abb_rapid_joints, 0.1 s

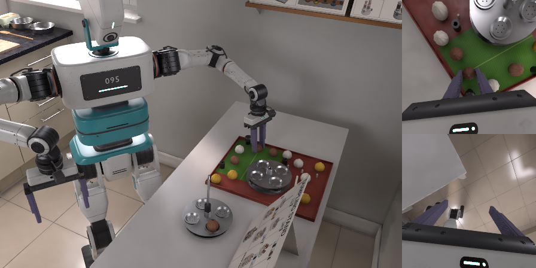R joints 112 55 -115 116 -82 79 -124, 409 -251 938, 0 0 -100, 1 -100 0, 128. L joints 114 122 -126 109 -108 72 8, 240 579 807, 13 4 -99, 26 -97 0, 39. Torso joints 366. Base. Camera 1292 -236 1758, -74 37 -56, 44 90 2
T_ROB_R: MoveAbsJ [111.8,55.5,-115.2,115.5,-81.7,78.6,-123.9], vmax, fine, tool0;
T_ROB_R: g_MoveTo 128.0;
T_ROB_L: MoveAbsJ [113.8,122.1,-125.5,109.3,-108.1,72.5,8.0], vmax, fine, tool0;
T_ROB_L: g_MoveTo 39.2;
Set_torso [366.3];
Set_base [0.0,0.0,0.0];

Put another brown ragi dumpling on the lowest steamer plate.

T_ROB_R: MoveAbsJ [112.0,55.5,-115.2,115.5,-81.6,78.8,-124.0], vmax, fine, tool0;
T_ROB_L: MoveAbsJ [113.7,122.8,-121.8,110.9,-107.1,76.2,7.9], vmax, fine, tool0;
T_ROB_L: g_MoveTo 38.3;
Set_torso [364.9];
Set_base [-0.2,0.0,0.0];
